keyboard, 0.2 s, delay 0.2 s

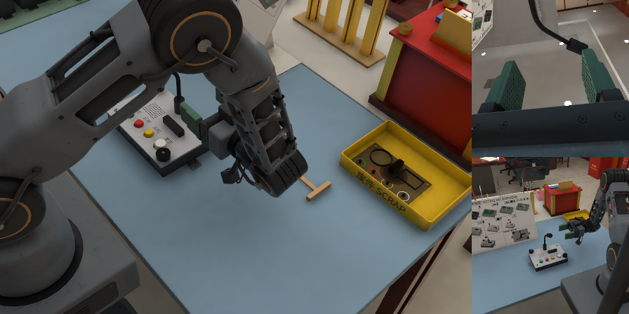R -28 639 682, -65 1 76, -76 3 -65, 67. Base. Camera 787, 3 75 66, 100 -4 0

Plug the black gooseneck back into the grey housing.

> d2 r3 s4 z26
